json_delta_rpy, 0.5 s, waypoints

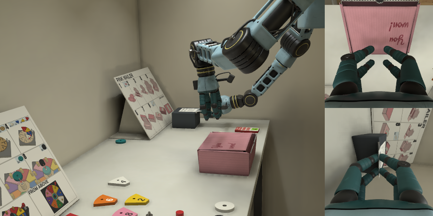R 544 -411 880, 97 5 -26, 26 2 97, 0, tips 18 -5 131, 19 7 131, -19 7 130, -19 -5 131. L 390 65 967, -14 -1 -99, -3 100 0, 19, tips 18 18 131, 19 -17 131, -19 -18 131, -19 18 131. Base. Camera 88 1365 1263, 34 -92 -20, -94 -34 -4

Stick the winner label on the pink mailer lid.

{"right": {"position": {"x": -72.9, "y": 21.6, "z": 49.9}, "rotation": {"roll": 0.1, "pitch": 0.1, "yaw": 0.1}, "thumb": {"thumb_x": 0.0, "thumb_y": 10.9, "thumb_z": -5.2}, "index": {"index_x": 0.0, "index_y": -17.5, "index_z": -9.1}, "middle": {"middle_x": 0.0, "middle_y": -13.7, "middle_z": -7.0}, "ring": {"ring_x": 0.0, "ring_y": 14.0, "ring_z": -7.8}}, "left": {"position": {"x": -1.0, "y": -0.1, "z": 0.6}, "thumb": {"thumb_x": 0.0, "thumb_y": 0.2, "thumb_z": 0.1}, "index": {"index_x": 0.0, "index_y": -0.4, "index_z": 0.1}, "middle": {"middle_x": 0.0, "middle_y": -0.4, "middle_z": 0.1}, "ring": {"ring_x": 0.0, "ring_y": 0.4, "ring_z": 0.1}}}
